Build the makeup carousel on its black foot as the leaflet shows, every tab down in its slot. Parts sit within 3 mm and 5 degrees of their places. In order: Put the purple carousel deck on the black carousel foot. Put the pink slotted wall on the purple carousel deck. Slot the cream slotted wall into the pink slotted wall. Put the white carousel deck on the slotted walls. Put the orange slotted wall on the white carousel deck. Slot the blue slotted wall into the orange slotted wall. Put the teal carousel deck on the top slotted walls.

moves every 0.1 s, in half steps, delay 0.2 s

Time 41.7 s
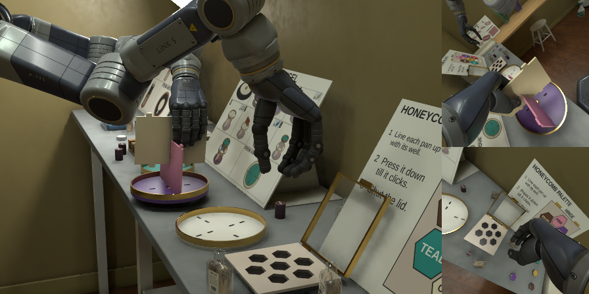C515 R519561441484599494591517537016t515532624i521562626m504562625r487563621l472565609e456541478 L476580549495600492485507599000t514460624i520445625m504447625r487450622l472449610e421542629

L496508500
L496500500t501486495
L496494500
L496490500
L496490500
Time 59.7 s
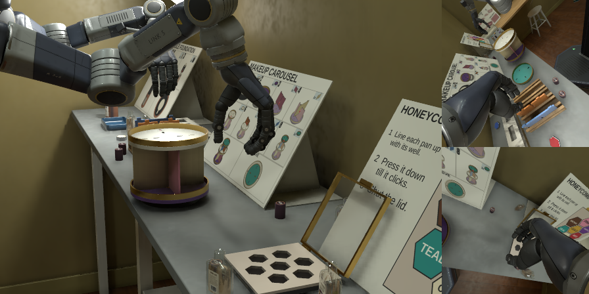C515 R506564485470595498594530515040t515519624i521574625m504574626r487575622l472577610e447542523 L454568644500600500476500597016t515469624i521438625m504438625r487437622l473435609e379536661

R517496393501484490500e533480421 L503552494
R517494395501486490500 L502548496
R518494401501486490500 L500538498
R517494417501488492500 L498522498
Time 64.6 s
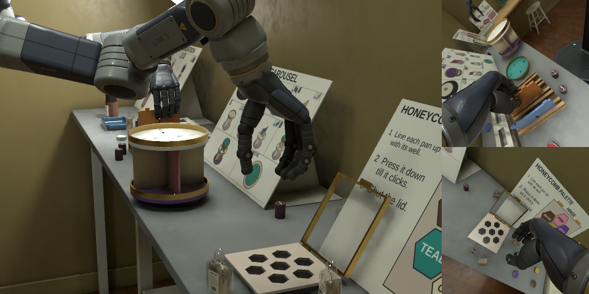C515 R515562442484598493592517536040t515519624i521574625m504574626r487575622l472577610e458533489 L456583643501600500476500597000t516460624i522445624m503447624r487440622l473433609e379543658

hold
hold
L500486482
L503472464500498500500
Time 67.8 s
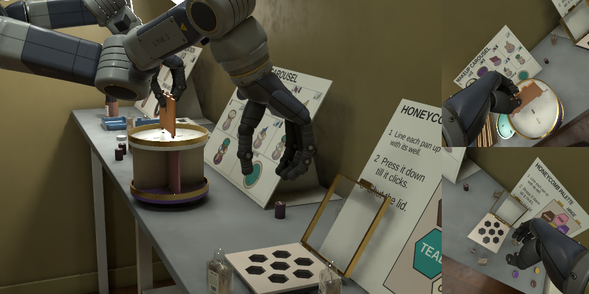C515 R515562442484598493592517536040t515519624i521574625m504574626r487575622l472577610e458533489 L471557545502600500403502478000t516460624i522445624m503447624r487440622l473433609e431511617

L498498504
L497498506
hold
hold
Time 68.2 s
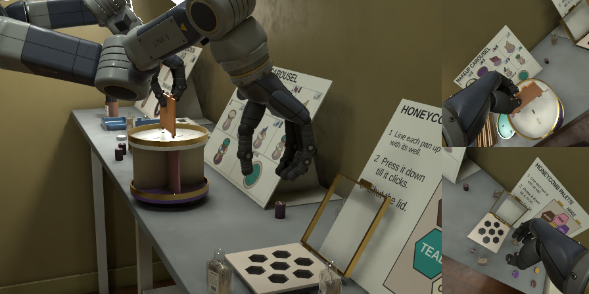C515 R515563442484598493592517536040t515519624i521574625m504574626r487575622l472577610e458533489 L471557545502600500403502478000t516460624i522445624m503447624r487440622l473433609e431511617

hold
L498506504
L500510504500498500500
L500506504
hold
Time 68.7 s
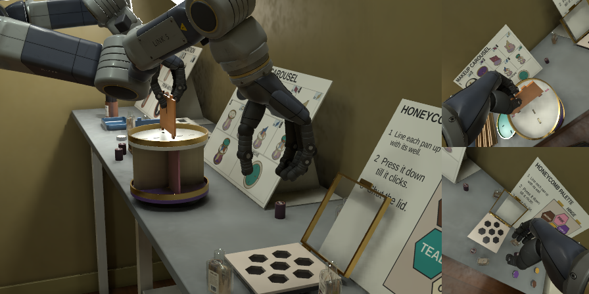C515 R515563442484598494592517536040t515519624i521574625m504574626r487575622l472577610e458533489 L471558546502600500403502478000t516460624i522445624m503447624r487440622l473433609e431511618

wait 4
L496498500
hold
hold
hold
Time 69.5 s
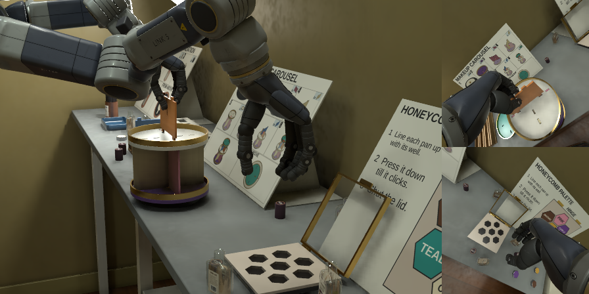C515 R515563442484598493592517536040t515519624i521574625m504574626r487575622l472577610e458533489 L471559546502600500403502477000t516460624i522445624m503447624r487440622l473433609e431512618

L498504502
L498510502
L498512502
L496510502e500500500
L496506502
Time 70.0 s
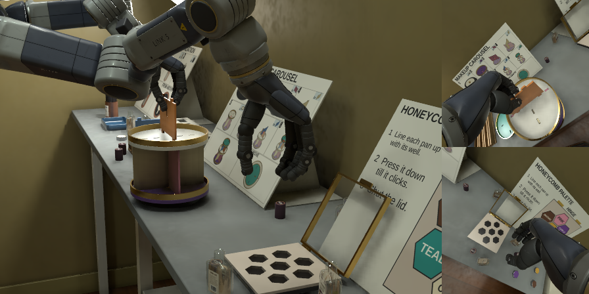C515 R515563442484598493592517536040t515519624i521574625m504574626r487575622l472577610e458533489 L471560546502600500403502477000t516460624i522445624m503447624r487440622l473433609e431512617

hold
L498500502
hold
Lt498497499i499504499m501501500
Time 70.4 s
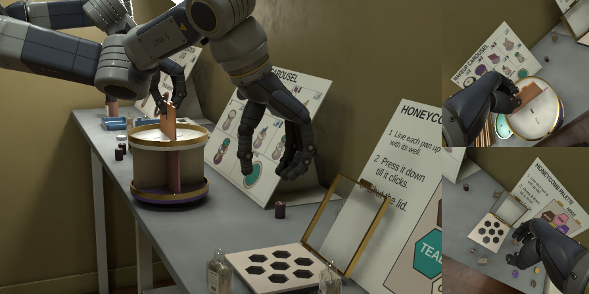C515 R515562442484598493592517536040t515519624i521574625m504574626r487575622l472577610e458533489 L471562546502600500403502477000t516460624i522445624m503447624r487440622l473433609e431512618

Lt499499500i500501500m501500500
Lt500501500i500499500m500499500r500499500l500499500
Lt500501500i500498500m499498500r500497500l500497500
Lt500502500i500497500m499497500r500496500l500496500
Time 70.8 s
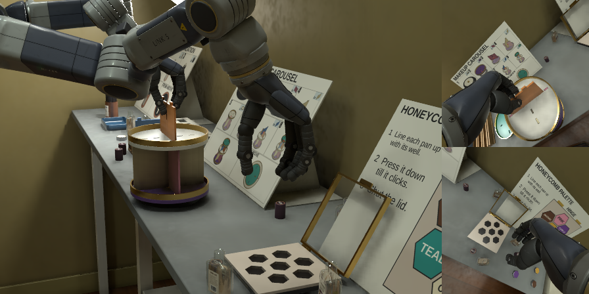C515 R515563442484598493592517536040t515519624i521574625m504574626r487575622l472577610e458533489 L471561546502600500403502477001t515461624i522445625m504446624r487440622l473433609e431512618

Lt500504500i500496500m499496500r500495500l500495500
Lt500508499i500492500m500492500r500496500l500496500
Lt500507500i500494501m501493501r500499500l500499500
Ll500503500
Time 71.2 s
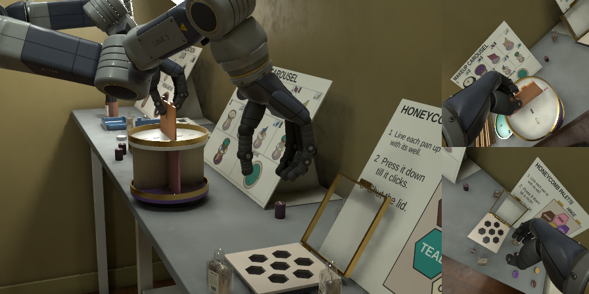C515 R515563442484598493591517536040t515519624i521574625m504574626r487575622l472577610e458533489 L471562546502600500403502477007t516464624i522441625m503443624r487435622l473428610e431512618

Li499499501m501498501l500505500
Lm500499500l500505500
Lm500499500
hold
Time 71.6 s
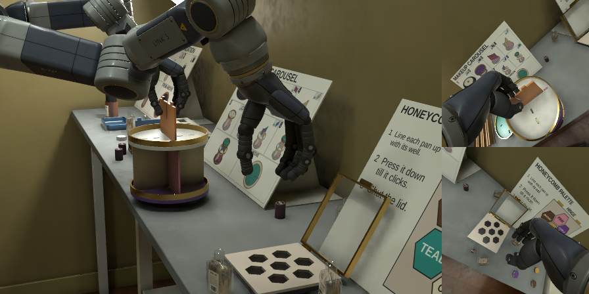C515 R515562442484598493592517536040t515519624i521574625m504574626r487575622l472577610e458533489 L471562546502600500403502477019t515470624i521435626m504437625r487435622l473431610e431512618

hold
L498474502
L496452504
L493446507
L492454517500502500500e491476511
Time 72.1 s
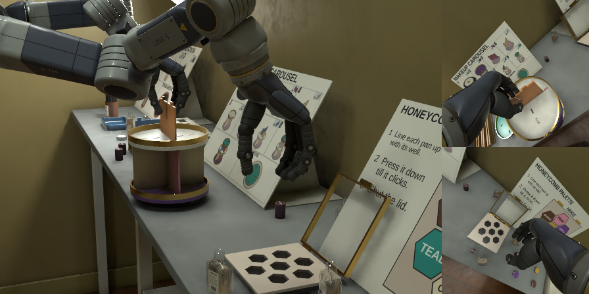C515 R515563442484598493592517536040t515519624i521574625m504574626r487575622l472577610e458533489 L471560546502600500403502477020t515470624i521436626m504436625r487435622l473433610e431512617

L490466543500508500500e476480544
L488478573500514500500
L484488595500526500500
L481494607500536500500
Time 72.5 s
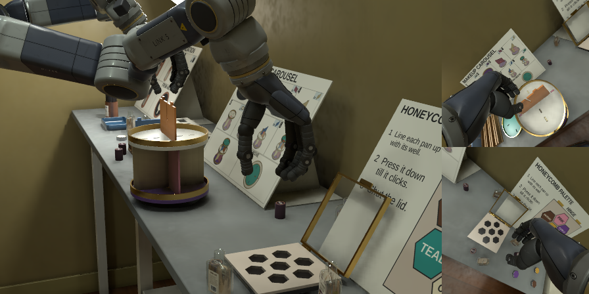C515 R515563442484598494591517536040t515519624i521574625m504574626r487575622l472577610e458533489 L470550550502600501402503479020t515470624i521436626m504436625r487435622l473433610e428507622

L481500609500542500500e398536614
L485508605500544500500e389542599
L489518603502546502500
L491528604502548502500
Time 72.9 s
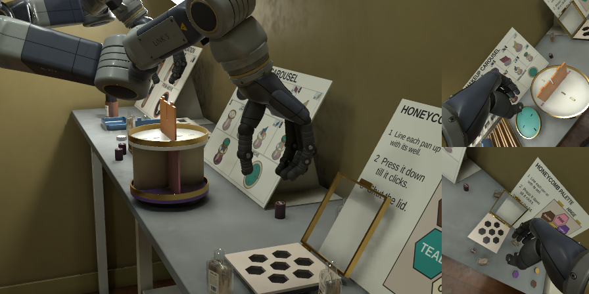C515 R515562442484598493591517536040t515519624i521574625m504574626r487575622l472577610e458533489 L467549572502600500400502504020t515470624i521436626m504436625r487435622l473433610e411512646

L491536602500550500500
L492542600500552500500
R498498500 L492546598502552500500e435556512
L490548597502552500500e456544502
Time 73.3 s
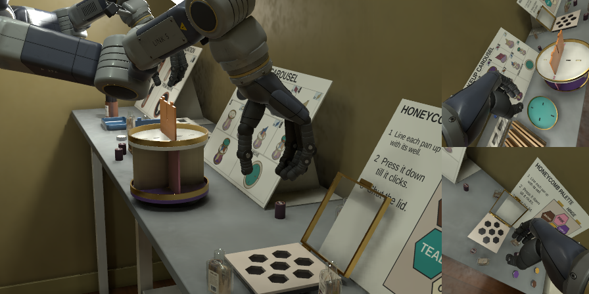C515 R515562442484598493592517536040t515519624i521574625m504574626r487575622l472577610e458533489 L465554595501600499408502539020t515470624i521436626m504436625r487435622l473433610e388526660

L488546597502552500500e472538498
L486544597502552500500e490528495
L486540599502550500500e502514496
L485538601502548500500e512502497
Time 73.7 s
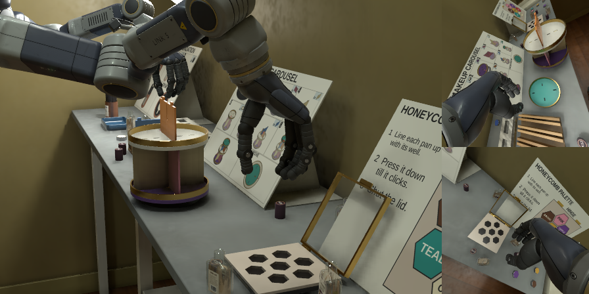C515 R515562442484598493591517536040t515519624i521574625m504574626r487575622l472577610e458533489 L463565616501600499429501571020t515470624i521436626m504436625r487435622l473433610e376537661

L483536601502544500500
L484532597502540500500
L483528587502532500500
L484526571504524500500
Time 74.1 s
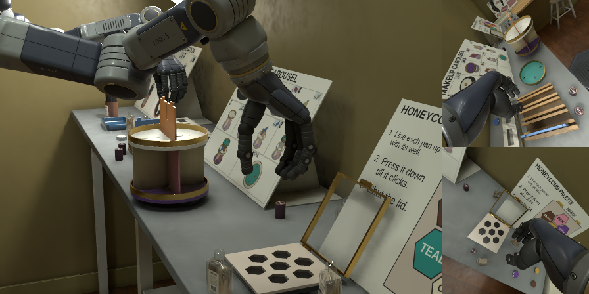C515 R515562442484598493592517536040t515519624i521574625m504574626r487575622l472577610e458533489 L460574638500600499458501591020t515470624i521436626m504436625r487435622l473433610e377539660

L488528543504514500500
L492526517e508498499
L496516506
hold
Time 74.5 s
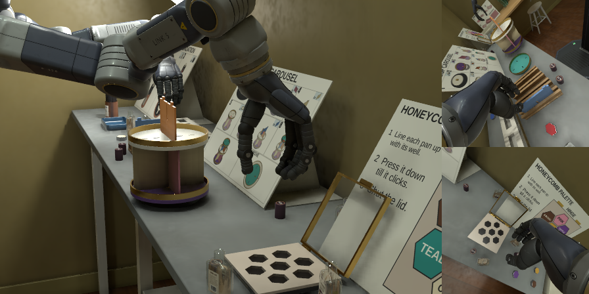C515 R515562442484598493592517536040t515519624i521574625m504574626r487575622l472577610e458533489 L457580654500600500476500597020t515470624i521436626m504436625r487435622l473433610e382538659

hold
hold
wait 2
L498498496
hold
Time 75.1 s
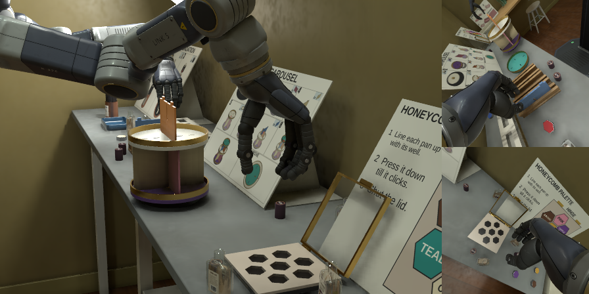C515 R515562442484598493592517536040t515519624i521574625m504574626r487575622l472577610e458533489 L457582655500600500476500597020t515470624i521436626m504436625r487435622l473433610e382538659

hold
hold
L498514498
L500528496
L500532496
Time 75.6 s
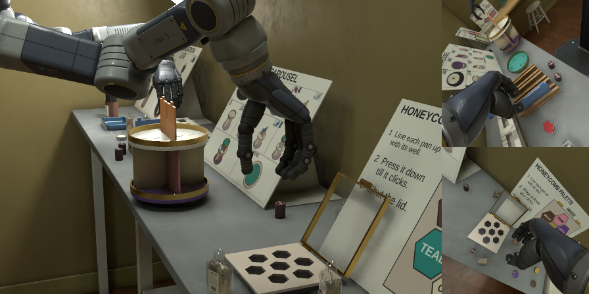C515 R515562442484598493592517536040t515519624i521574625m504574626r487575622l472577610e458533489 L457582654500600500476500597020t515470624i521436626m504436625r487435622l473433610e381538659

L498530498
L496530498
L498526500
L498514500
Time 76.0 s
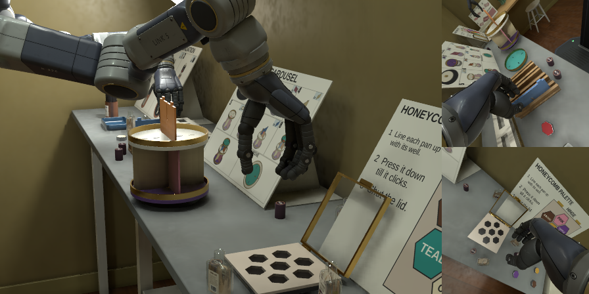C515 R515562442484598493592517536040t515519624i521574625m504574626r487575622l472577610e458533489 L457589654500600500476500597020t515470624i521436626m504436625r487435622l473433610e382541658

hold
hold
hold
Lt500495500i500506500m500505500r500506500l500506500
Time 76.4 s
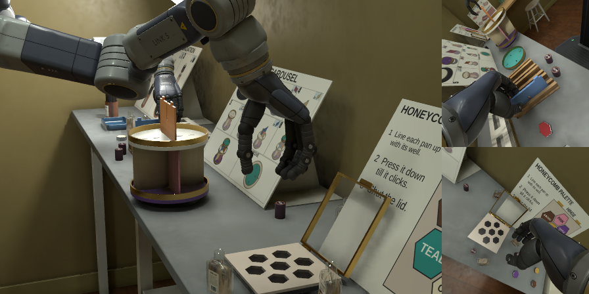C515 R515562442484598493592517536040t515519624i521574625m504574626r487575622l472577610e458533489 L457593654500600500476500597020t515470624i521436626m504436625r487435622l473433610e382543658

hold
Lt499495500i500507500m500505500r500506500l500506500
Lt499495500i500507499m500505500r500506500l500506500
Lt500496500i500507499m500505500r500506500l500506500
Lt500495500i500506500m500505500r501506500l500506500
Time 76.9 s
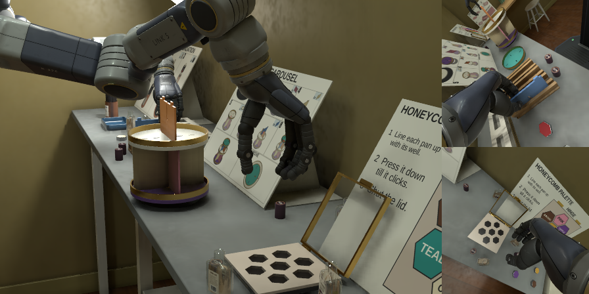C515 R515562442484598493592517536040t515519624i521574625m504574626r487575622l472577610e458533489 L457593654500600500476500597009t515465624i521442626m504441625r487441622l472439610e382543658

Lt500500499i501500500m500505500r501505499l500505500
Lt500498499i500502499m500500499r500505499l500505500
Lt501493498i500504498m500500499
Lt501487497i499507498m500501499r500502500
